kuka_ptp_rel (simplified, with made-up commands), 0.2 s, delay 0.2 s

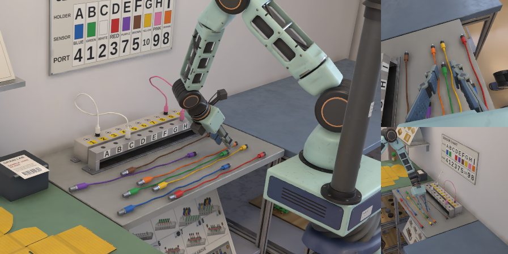R joints -22 46 -15 116 -54 42 -32, 455 -130 60, 1 -71 -71, -100 -2 0, 31. Torso joints 353. Base. Camera -614 1305 855, 59 -70 -39, -74 -67 9

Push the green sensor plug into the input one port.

PTP_REL {A1 -0.18, A2 2.29, A3 -0.58, A4 -1.00, A5 -0.61, A6 -0.95, A7 1.82}
GRIP(21.8)
